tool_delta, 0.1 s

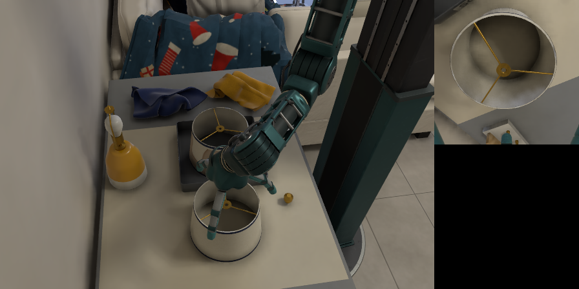R 25 768 504, 0 100 0, 63 0 -78, 148, tips 0 -107 137, 92 53 139, -93 53 138. Base. Camera 921, 0 75 66, 100 0 0

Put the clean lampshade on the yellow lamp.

R504493500500500500500t500500500i500500500m500499500 B500500500
